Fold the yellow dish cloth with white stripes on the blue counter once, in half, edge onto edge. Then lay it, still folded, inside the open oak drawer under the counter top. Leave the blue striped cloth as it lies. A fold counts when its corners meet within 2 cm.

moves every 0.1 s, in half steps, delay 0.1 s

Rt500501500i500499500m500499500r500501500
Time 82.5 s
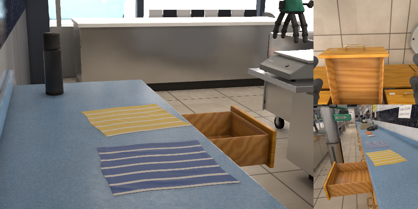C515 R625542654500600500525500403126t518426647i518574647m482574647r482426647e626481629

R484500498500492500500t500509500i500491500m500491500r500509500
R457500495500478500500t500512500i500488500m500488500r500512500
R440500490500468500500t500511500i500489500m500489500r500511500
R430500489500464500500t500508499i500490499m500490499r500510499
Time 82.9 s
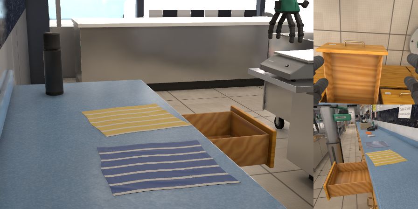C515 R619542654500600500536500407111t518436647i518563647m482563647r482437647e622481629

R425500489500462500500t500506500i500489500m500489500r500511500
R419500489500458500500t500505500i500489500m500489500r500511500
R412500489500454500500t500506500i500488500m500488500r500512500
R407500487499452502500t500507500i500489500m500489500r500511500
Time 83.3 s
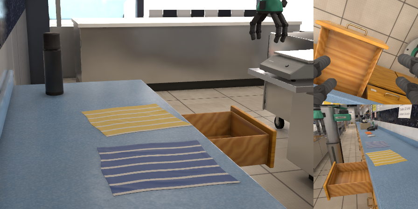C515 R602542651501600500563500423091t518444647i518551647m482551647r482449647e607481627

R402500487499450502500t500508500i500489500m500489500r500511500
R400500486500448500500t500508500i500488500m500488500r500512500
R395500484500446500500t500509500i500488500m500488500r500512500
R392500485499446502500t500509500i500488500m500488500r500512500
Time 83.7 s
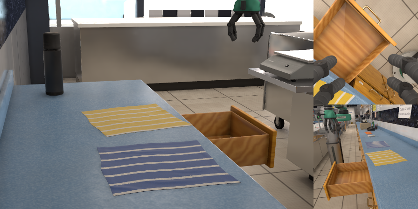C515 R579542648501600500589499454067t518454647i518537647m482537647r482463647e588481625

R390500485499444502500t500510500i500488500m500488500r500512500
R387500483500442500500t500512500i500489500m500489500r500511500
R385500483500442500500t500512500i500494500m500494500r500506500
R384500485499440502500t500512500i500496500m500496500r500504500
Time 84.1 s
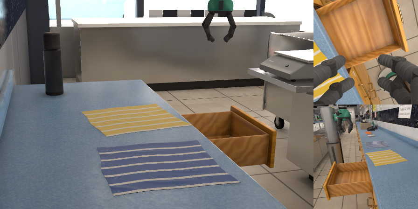C515 R554542645501600500600499496040t518467647i518524647m482524647r482476647e566481622

R384500485499440502500t500503499i500494498m500494498r500506498
R382500484499440502500t500511496i500481493m500481493r500519493
R382500484499440502500t500502499i500497499m500497499r500503499
R384500485500440500500t500510498i500491497m500491497r500509497
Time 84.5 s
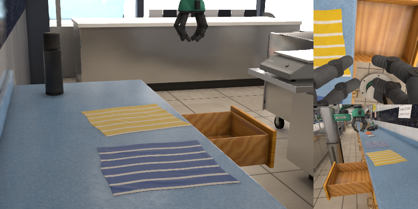C515 R524542641500600500588500547015t518480644i518511643m482511643r482489643e536481620

R385500483502440501500t500499503i500510504m500510504r500490504
R387500483499440502500t500499502
R389500484499442502500i500509503m500509503r500491503
R388500486499444502500
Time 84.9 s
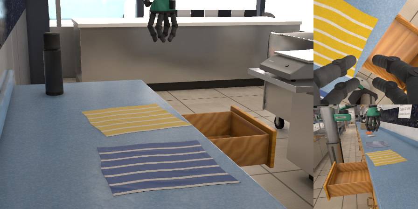C515 R499542638500600500558500582024t518479647i518519647m482519647r482481647e513481617

R390500485500444500500
R395500484500446500500
R400500486499448502500
R404500488499450502500
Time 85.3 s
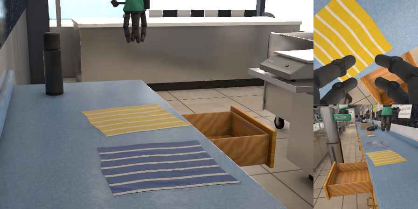C515 R475542635500600500519500598026t518479647i518521647m482521647r482479647e491481616

R407500487500452500500
R411500486500454500500
R417500488499458502500
R425500489499460502500
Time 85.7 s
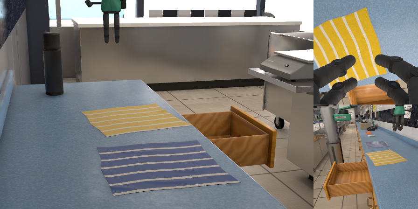C515 R457542632501600500487500599026t518479647i518521647m482521647r482479647e476481615

R431500489500464500500
R435500491500468500500
R455500494500478500500
R484500498500490500500
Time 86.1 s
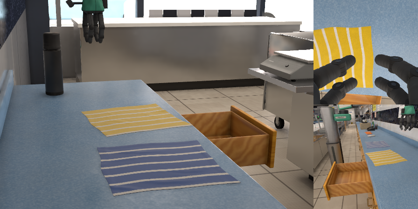C515 R442542630501600500461500592026t518479647i518521647m482521647r482479647e461481613

R498500499
R500500500
hold
R500502500
R500510500e503510499
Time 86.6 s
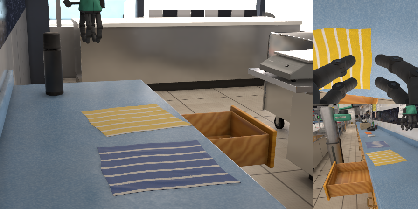C515 R441542630501600500459500591026t518479647i518521647m482521647r482479647e459481613

R500520500e503520499
R500530500e503530499
R500538500e503538499
R500548500e503542499
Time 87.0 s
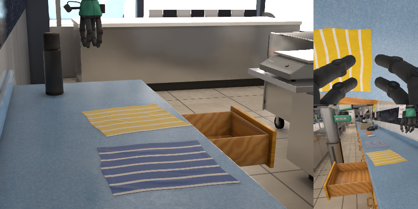C515 R441548630500600500459500591026t518479647i518521647m482521647r482479647e459485613

R500556500e503544499
R500558500e503542499
R500554500e503542499
R500556500e503542499
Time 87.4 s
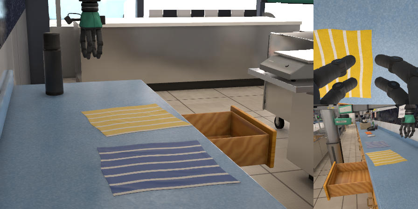C515 R441558630500600500459500591026t518479647i518521647m482521647r482479647e459495613

R500556500e503542499
R500556500e503542499
R500554500e503542499
R500558500e503542499
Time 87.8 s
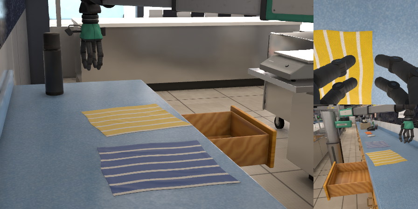C515 R441568630500600500459500591026t518479647i518521647m482521647r482479647e459505613

R500558500e503542499
R500556500e503542499
R500556500e503542499
R500556500e503542499
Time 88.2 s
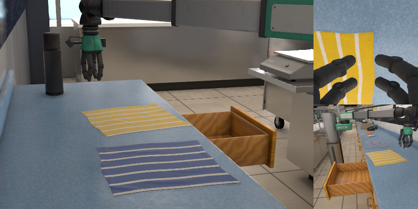C515 R441579630500600500459500591026t518479647i518521647m482521647r482479647e459517613

R500558500e503542499
R500556500e502542501
R500554500e502542501
R500556500e503542499
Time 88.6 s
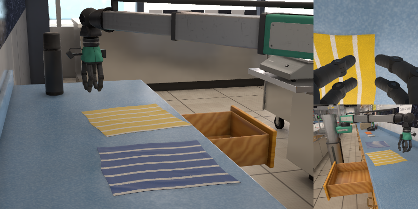C515 R441588630500600500459500591026t518479647i518521647m482521647r482479647e459525613

R500556500e503542499
R500552500e503542499
R500546500e502542501
R500534500e503534499
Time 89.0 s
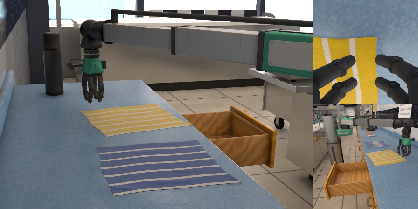C515 R441598630500600500459500591026t518479647i518521647m482521647r482479647e459535613

R500518500e503518499
hold
hold
R489498500
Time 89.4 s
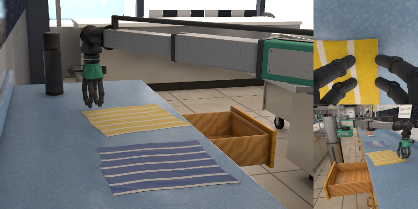C515 R441601630500600500459500591026t518479647i518521647m482521647r482479647e459540613

R479500499
hold
R496500499
hold
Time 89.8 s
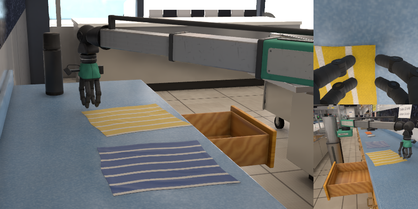C515 R439601630501600500459500591026t518479647i518521647m482521647r482479647e457540613

hold
R500504500
R500516500e503516499
R500530500e503530499
R500534500e503534499
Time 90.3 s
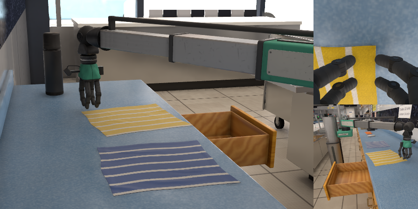C515 R439603630500600500459500591026t518479647i518521647m482521647r482479647e456541613

R500526500e503526499
hold
hold
R500506500t500500501i500499500m500499500r500500501
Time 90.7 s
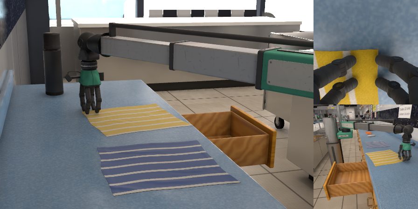C515 R439607630500600500459500591025t518480646i518521646m482521646r482480646e456546613

R501506496t500504499i500493498m500493498r500506498
R502506494t500514495i500478492m500478492r500520492
R502504494t500522490i500466483m500465483r500532484
R501502496t500523489i500467481m500467481r500532482
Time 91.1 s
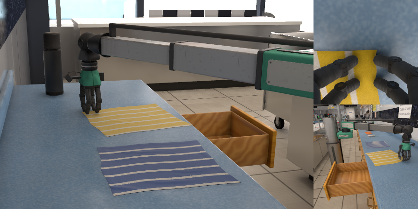C515 R439608629500600499459501591013t519485644i518514644m482515644r482487644e457546612

R502498494t500518491i500475485m500472484r500527484
R502500494t500518491
R501500496i500474485r500527484
R501500496t500518490m500472483r500528483
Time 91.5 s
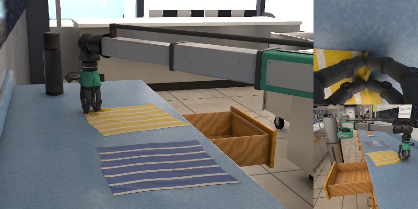C515 R440608628500600500459500591000t519492642i518506641m482507642r482493642e458546611

Rt500519490i500473484
Rm500471482r500529483
R500500500504498501500
R501498496522498510500i500472483r500529482
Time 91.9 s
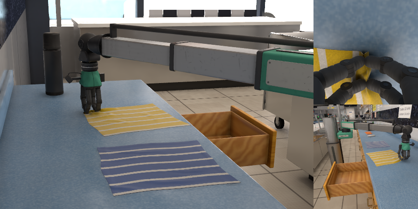C515 R440608628500600500459500591000t519492643i518506642m482507643r482493643e458546610

R505492493539500517500t500520489m500470481
R506484489542500518500r500529481
R507478486536500518500i500472482
R511470476538500518500r500530481
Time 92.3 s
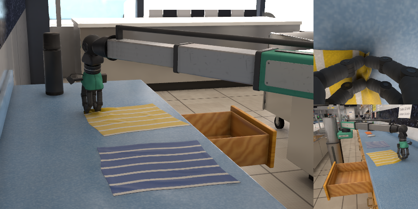C515 R440606627490597523460475588000t519492644i518505643m482508643r482493643e465546596

R515460465544500519500t500521488m500469480
R524452452544500519500
R528448442542500520500
R531450433537500516500t500519489i500474483m500468480r500530481
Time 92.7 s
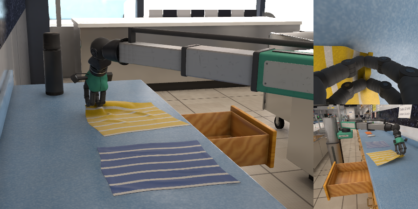C515 R443597620478583551465444575000t519495643i518503642m482507644r482495643e476546573

R534456427529500513500
R537466424522500510500t500498504i500504505m500505503r500493504
R536478420515500506500t500498503r500493503
R536492422506500502500t500500502i500502503
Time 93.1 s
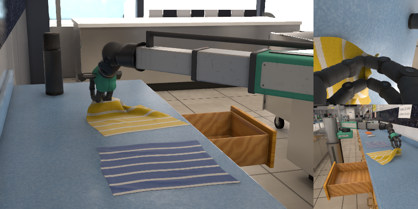C515 R451587602470566569472425560000t519492646i518505645m482507645r482494644e492546543

R534504425498500499500t500505500i500497501m500504501
R526510448494500498500i500496500
R510508478t500503499i500497499m500496499r500503499
Rt500505497i500494497m500492498r500507498
